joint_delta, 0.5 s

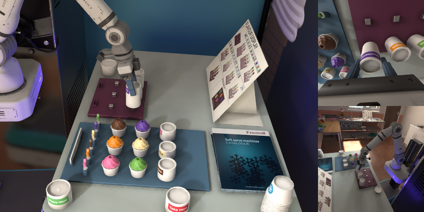R joints 14 21 117 4 27 -8, 558 -115 115, 26 -3 -97, 14 99 0, 55. Torso joints 501. Camera 495 -1275 853, 11 81 -57, 99 -10 6

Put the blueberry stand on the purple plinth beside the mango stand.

R500504503502494499490
